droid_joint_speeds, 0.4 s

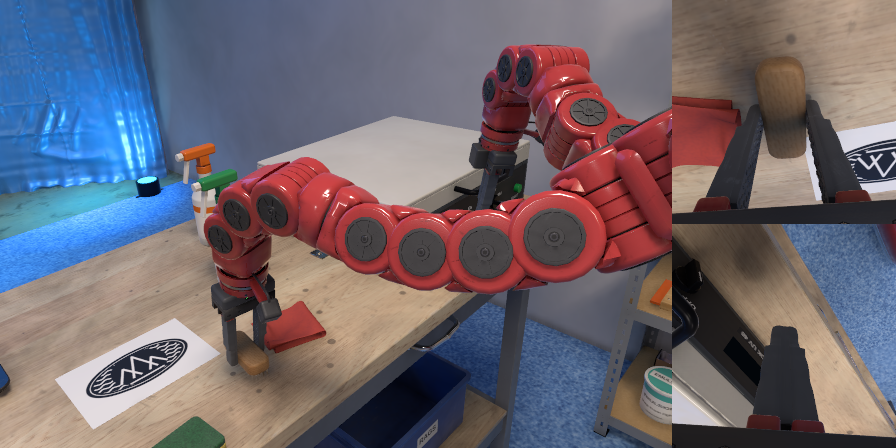R joints 13 10 -34 28 -75 -39 -86, 559 -168 136, 16 0 -99, -76 64 -12, 0. L joints -11 16 19 13 29 -31 -20, 681 297 38, 19 -2 -98, 13 99 1, 35. Torso joints 839. Camera 121 629 553, 65 -62 -44, -71 -70 -5

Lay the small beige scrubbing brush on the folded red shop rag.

[0.01, 0.00, 0.00, 0.00, 0.00, 0.00, 0.00, 1.00, -0.36, 0.08, -0.04, -0.06, -0.33, 0.01, 0.79, 0.69, 0.000]
